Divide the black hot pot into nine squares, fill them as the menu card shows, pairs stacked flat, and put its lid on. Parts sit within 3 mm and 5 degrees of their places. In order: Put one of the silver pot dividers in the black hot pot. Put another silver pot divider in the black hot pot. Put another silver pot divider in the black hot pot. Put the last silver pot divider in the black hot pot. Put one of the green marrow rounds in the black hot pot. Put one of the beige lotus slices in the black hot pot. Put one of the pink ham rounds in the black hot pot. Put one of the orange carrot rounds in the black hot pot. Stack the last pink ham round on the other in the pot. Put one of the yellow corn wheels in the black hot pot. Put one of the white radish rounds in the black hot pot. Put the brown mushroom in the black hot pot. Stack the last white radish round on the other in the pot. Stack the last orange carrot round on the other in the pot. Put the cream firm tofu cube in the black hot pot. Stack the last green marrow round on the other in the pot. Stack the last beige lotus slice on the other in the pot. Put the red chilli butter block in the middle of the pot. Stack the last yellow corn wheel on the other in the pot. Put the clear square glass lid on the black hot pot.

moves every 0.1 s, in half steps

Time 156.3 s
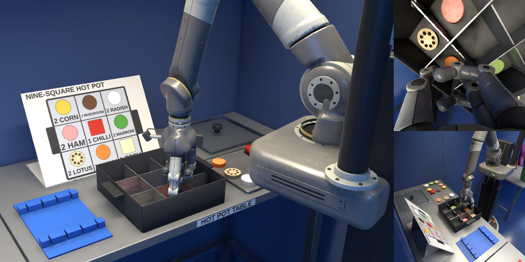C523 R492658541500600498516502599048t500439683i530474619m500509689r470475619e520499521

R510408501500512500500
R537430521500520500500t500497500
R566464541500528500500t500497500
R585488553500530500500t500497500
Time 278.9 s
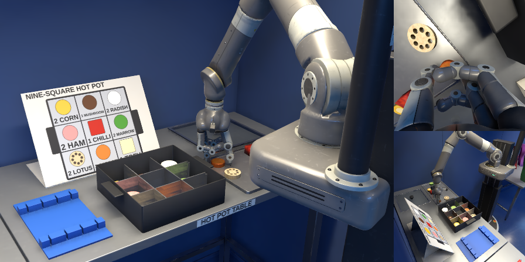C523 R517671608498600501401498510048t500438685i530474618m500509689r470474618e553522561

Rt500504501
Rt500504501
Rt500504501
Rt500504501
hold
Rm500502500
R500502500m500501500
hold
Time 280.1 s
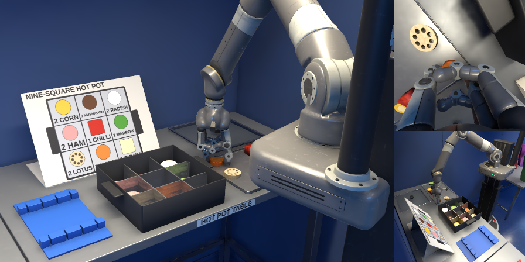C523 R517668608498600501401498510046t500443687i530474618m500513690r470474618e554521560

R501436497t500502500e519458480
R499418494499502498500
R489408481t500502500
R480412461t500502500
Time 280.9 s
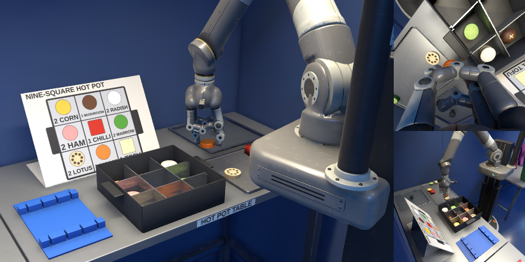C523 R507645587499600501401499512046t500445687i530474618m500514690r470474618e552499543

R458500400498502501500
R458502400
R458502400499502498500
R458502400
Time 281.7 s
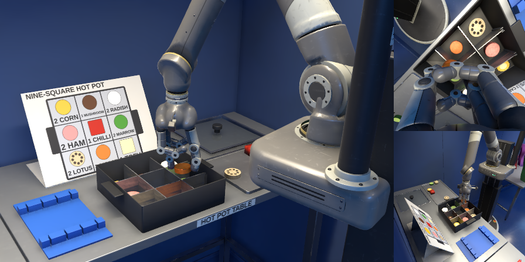C523 R490645546499600501401499514045t500445686i530474618m500512690r470474618e536491523

R470514434
R484524463497500499500
R493518488
hold
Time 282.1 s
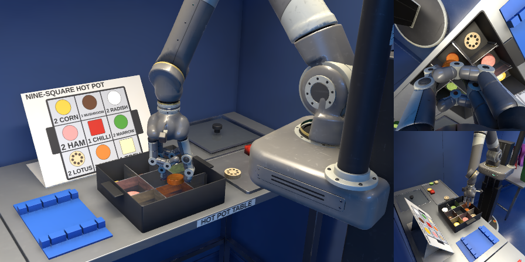C523 R485648536500600500401500515045t500445686i530474618m500512690r470474618e530492520

hold
hold
hold
hold
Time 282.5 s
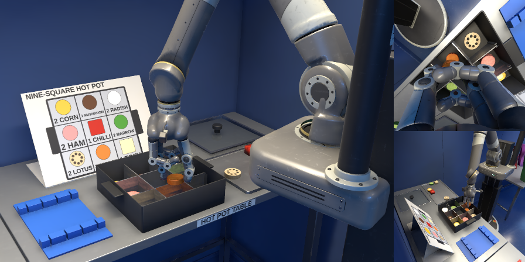C523 R485648536500600500401500515045t500445686i530474618m500512690r470474618e530492520

hold
R503516501501500497500
R504538503500500496500
R501554502
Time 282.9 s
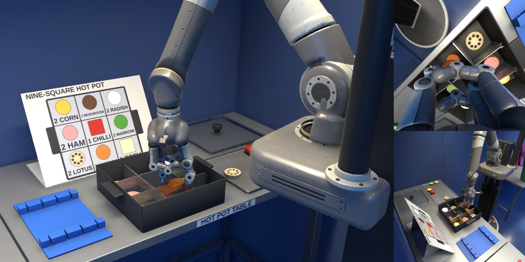C523 R485654536502600500401502515045t500445686i530474618m500512690r470474618e527495522

R501560502
R504554500
R504542500
R503530501
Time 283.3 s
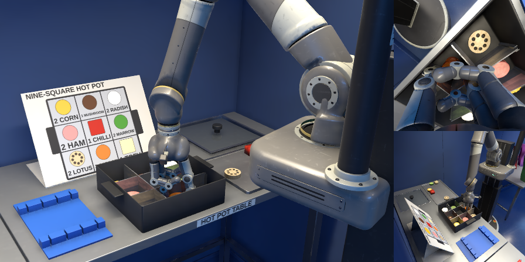C523 R486665536502600500401502515045t500445686i530474618m500512690r470474618e519503525

R500520500
R500510500
hold
hold
R498500501
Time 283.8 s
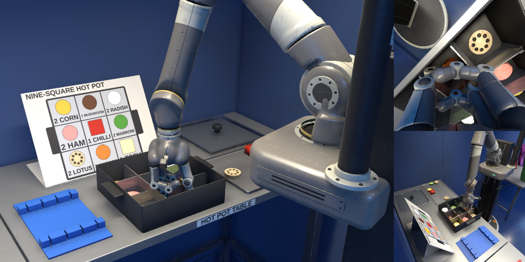C523 R486667536501600500401501515044t500444686i530474618m500512690r470474618e518505526

R497500499
R498500497
hold
R500500500
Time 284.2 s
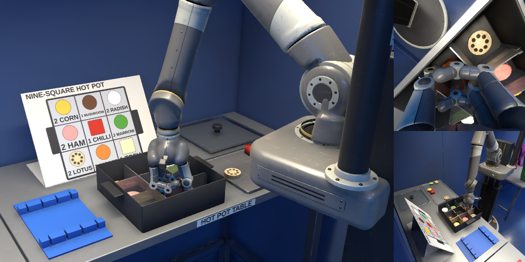C523 R486667536501600500401501515045t500444686i530474618m500512690r470474618e517505525

hold
hold
Rt500496499
hold
Rt500496499
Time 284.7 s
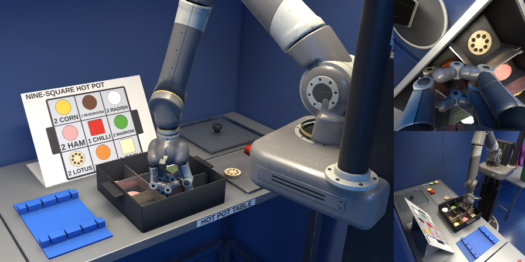C523 R486667536501600500401501515046t500442686i530474618m500511689r470474618e517505525

Rt500496499
Rt500496499
Rt500496499
Rt500496499
Rt500496499
Rt500496499
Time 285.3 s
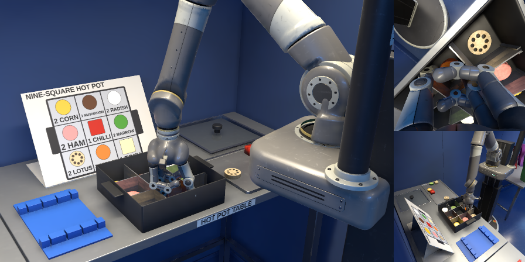C523 R485667536501600500401501514050t500436684i530474618m500510689r470474618e517505525

Rt500496499
Rt500496499
Rt500496499
R502498499t500498499
R502488499t500498499
R501474497
R501450497
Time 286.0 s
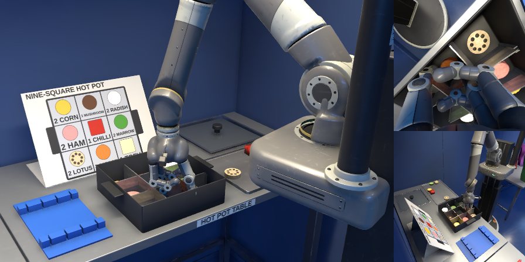C523 R485664536501600500401501514051t500436684i530474618m500510689r470474618e519503525

R502430499
R514418508
R528418525t500497499
R553448548t500497499
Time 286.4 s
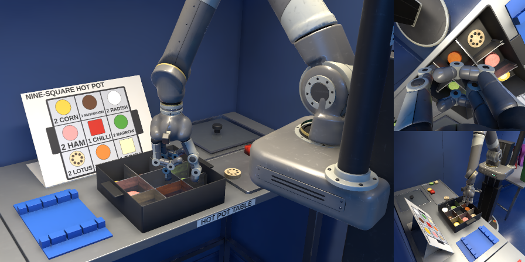C523 R488648538501600500401501514053t500434683i530474618m500510689r470474618e532492521

R574482566t500497499
R584502572500500500500t500497499
R581508571t500497499e555502540
R581506571t500497499e558504541
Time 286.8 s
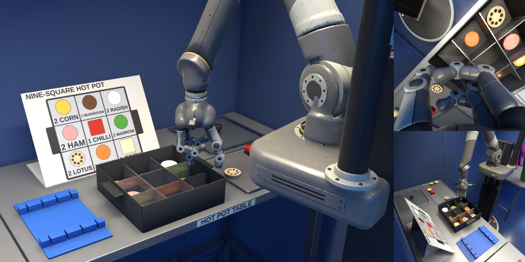C523 R503646551501600500401501514056t500431682i530474618m500510689r470474618e544490527

R582504573500500500500t500497499e556504535
R583502575t500497499e556504530
R587500573t500497499e558504529
R587500573501500502500t500497499e559506527
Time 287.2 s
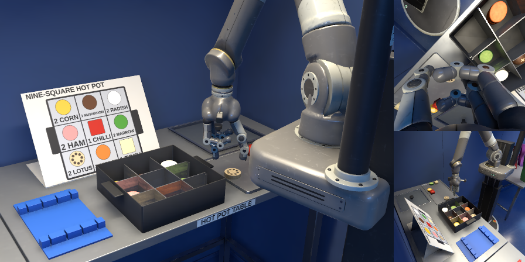C523 R521646567500600500401500514059t500428681i530474618m500510689r470474618e557491535

R587500573t500497499e558508525
R584500572t500497499e558512525
R582500573t500497499
R582502573t500497499
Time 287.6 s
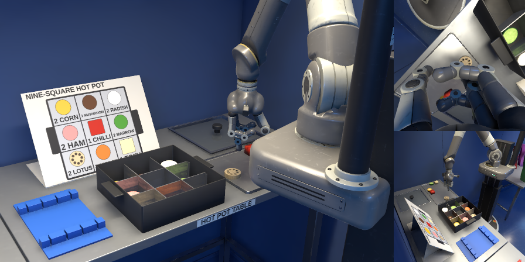C523 R543647585499600500401499514062t500424680i530474618m500510689r470474618e571494541

R584504572500500500500t500497499
R584504572t500497499
R582500573t500497499
R581500571t500497499
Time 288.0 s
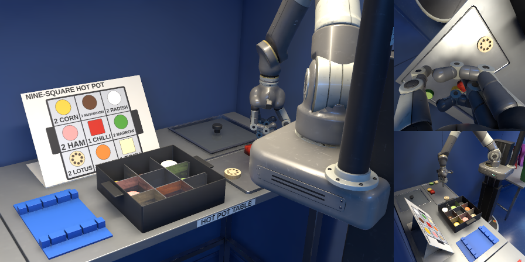C523 R561647601499600500401499514065t500421679i530474618m500510689r470474618e583499546

R581502571501500502500t500497499
R581502571t500497499
R583504570t500497499
R585502569t500497499
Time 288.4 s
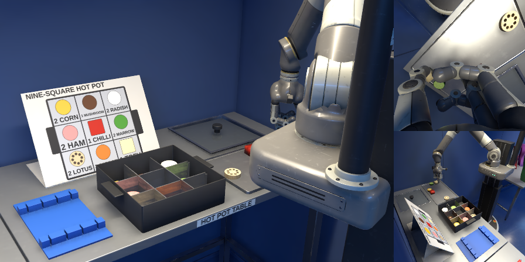C523 R580648617498600500401498514068t500418678i530474618m500510689r470474618e594506551

R585502569t500497499
R584504568503500501500t500497499
R577512564t500497499
R556522547t500497499
